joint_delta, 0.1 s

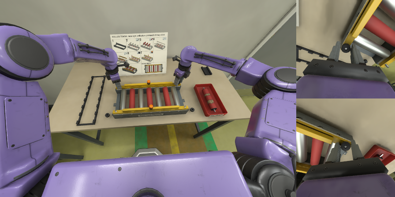R joints 105 43 66 85 -50 -93 -149, 569 -242 99, 0 0 -100, 58 -81 0, 35. L joints 133 0 12 84 4 -59 140, 568 167 100, 0 0 -100, -95 -30 0, 35. Torso joints 760. Base. Head -4 57. Camera 120 -4 612, 54 -4 -84, -6 -100 0

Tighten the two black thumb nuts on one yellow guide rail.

R500500500500500500501500 L500501501501498501497500 B500500500
